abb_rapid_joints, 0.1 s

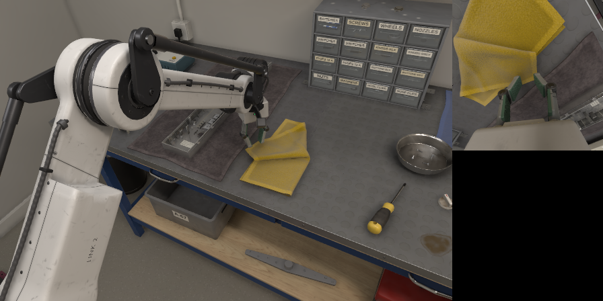R joints -4 51 125 0 90 -47, 813 61 954, 0 0 -100, -78 63 0, 29. Torso joints 385. Camera 136 -323 1671, 58 43 -69, 50 -86 -11
MoveAbsJ [-4.4,51.1,125.2,0.2,90.1,-46.9], vmax, fine, tool0;
g_MoveTo 29.0;
Set_torso [385.3];

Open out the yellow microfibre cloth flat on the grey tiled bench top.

MoveAbsJ [-5.2,52.6,129.0,0.2,90.1,-48.6], vmax, fine, tool0;
